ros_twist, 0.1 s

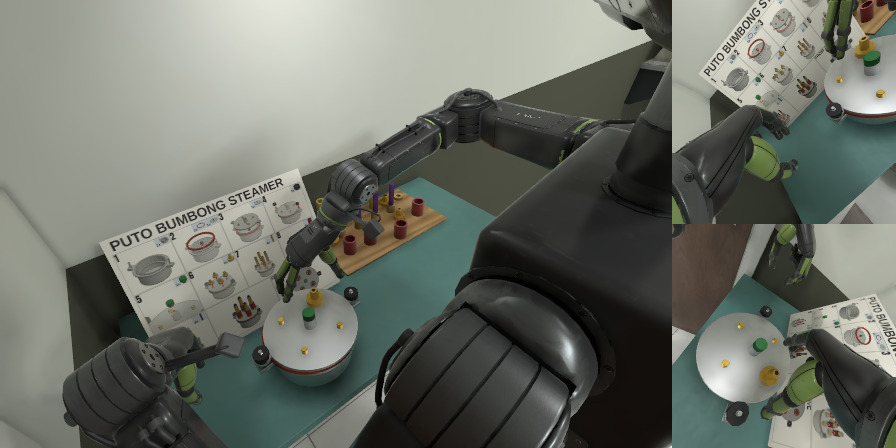R 402 112 962, 1 0 -100, 28 96 1, 96, tips 15 -12 123, 24 106 124, 6 104 126, -10 40 66, -21 39 59. L 369 369 972, 0 0 -100, -93 36 0, 41, tips 15 -19 124, 23 -75 125, 6 -75 125, -10 -40 66, -22 -39 60. Base. Camera 11 356 1470, 61 -49 -62, -66 -75 -6

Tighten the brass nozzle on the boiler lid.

right_twist: {linear: {x: -0.008, y: 0.005, z: -0.009}, angular: {x: -0.04, y: 0.04, z: 0.00}}
right_gripper: {position: 0.086}
right_thumb: {thumb_x: -0.001, thumb_y: 0.056, thumb_z: 0.004}
right_index: {index_x: 0.000, index_y: -0.066, index_z: 0.005}
right_middle: {middle_x: -0.001, middle_y: -0.060, middle_z: -0.004}
right_ring: {ring_x: 0.000, ring_y: 0.000, ring_z: 0.000}
right_little: {little_x: 0.000, little_y: 0.000, little_z: 0.000}
left_twist: {linear: {x: 0.000, y: 0.000, z: 0.000}, angular: {x: 0.00, y: 0.00, z: 0.00}}
left_gripper: {position: 0.041}
left_thumb: {thumb_x: 0.000, thumb_y: 0.000, thumb_z: 0.000}
left_index: {index_x: 0.000, index_y: 0.000, index_z: 0.000}
left_middle: {middle_x: 0.000, middle_y: 0.000, middle_z: 0.000}
left_ring: {ring_x: 0.000, ring_y: 0.000, ring_z: 0.000}
left_little: {little_x: 0.000, little_y: 0.000, little_z: 0.000}
cmd_vel: {linear: {x: 0.000, y: 0.000}, angular: {z: 0.00}}
